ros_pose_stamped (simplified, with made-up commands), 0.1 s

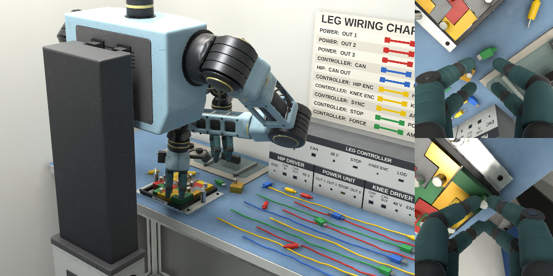R 209 49 52, -5 7 -100, -71 -71 -1, 5, tips 18 -10 130, 19 11 131, -19 5 130, -19 -5 130. L 412 47 101, 0 0 -100, 66 75 0, 20, tips 19 18 131, 19 -18 131, -19 -17 131, -19 18 131. Base. Camera -854 -944 787, 72 59 -37, 64 -77 1
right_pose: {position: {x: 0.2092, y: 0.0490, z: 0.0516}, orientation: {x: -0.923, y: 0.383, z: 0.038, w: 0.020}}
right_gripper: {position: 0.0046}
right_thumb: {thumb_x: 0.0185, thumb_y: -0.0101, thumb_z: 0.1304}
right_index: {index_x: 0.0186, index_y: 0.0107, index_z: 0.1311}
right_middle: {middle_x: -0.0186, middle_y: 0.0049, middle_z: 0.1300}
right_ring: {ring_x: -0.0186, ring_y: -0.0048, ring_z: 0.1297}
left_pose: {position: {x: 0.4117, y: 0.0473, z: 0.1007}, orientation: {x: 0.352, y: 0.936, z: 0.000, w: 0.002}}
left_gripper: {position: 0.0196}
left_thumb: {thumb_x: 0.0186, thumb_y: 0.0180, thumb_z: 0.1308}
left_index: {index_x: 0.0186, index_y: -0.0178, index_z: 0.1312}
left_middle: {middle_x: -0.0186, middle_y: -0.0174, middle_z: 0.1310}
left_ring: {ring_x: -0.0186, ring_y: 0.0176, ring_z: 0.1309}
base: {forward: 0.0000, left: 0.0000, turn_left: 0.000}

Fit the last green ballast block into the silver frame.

right_pose: {position: {x: 0.2090, y: 0.0502, z: 0.0503}, orientation: {x: -0.923, y: 0.383, z: 0.036, w: 0.021}}
right_gripper: {position: 0.0000}
right_thumb: {thumb_x: 0.0185, thumb_y: 0.0116, thumb_z: 0.1186}
right_index: {index_x: 0.0186, index_y: -0.0223, index_z: 0.1092}
right_middle: {middle_x: -0.0186, middle_y: -0.0239, middle_z: 0.1091}
right_ring: {ring_x: -0.0186, ring_y: 0.0240, ring_z: 0.1097}
left_pose: {position: {x: 0.4118, y: 0.0474, z: 0.1007}, orientation: {x: 0.352, y: 0.936, z: 0.000, w: 0.002}}
left_gripper: {position: 0.0197}
left_thumb: {thumb_x: 0.0186, thumb_y: 0.0183, thumb_z: 0.1308}
left_index: {index_x: 0.0186, index_y: -0.0177, index_z: 0.1313}
left_middle: {middle_x: -0.0186, middle_y: -0.0172, middle_z: 0.1312}
left_ring: {ring_x: -0.0186, ring_y: 0.0173, ring_z: 0.1311}
base: {forward: -0.0001, left: 0.0000, turn_left: 0.000}
